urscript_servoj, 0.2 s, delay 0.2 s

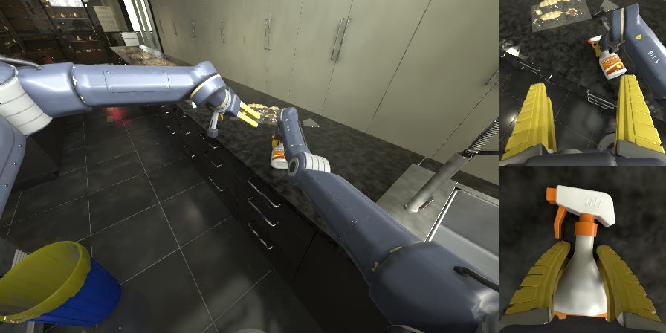R joints 69 -1 20 30 131 90 -19, 891 -315 934, 35 -10 -93, -29 -96 0, 43. L joints 107 20 -98 99 -132 64 -137, 707 -63 1214, 63 -39 -67, -53 -85 0, 110. Camera 104 -13 1494, 75 -11 -65, -15 -99 0
servoj([1.2045, -0.0121, 0.3567, 0.5196, 2.2922, 1.5702, -0.3339]) # right
rq_move(155) # right
servoj([1.8638, 0.3455, -1.7134, 1.7239, -2.3101, 1.1243, -2.3953]) # left
rq_move(0) # left

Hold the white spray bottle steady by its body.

servoj([1.2032, -0.0137, 0.3550, 0.5291, 2.2888, 1.5791, -0.3395]) # right
rq_move(184) # right
servoj([1.8643, 0.3460, -1.7134, 1.7252, -2.3106, 1.1248, -2.3945]) # left
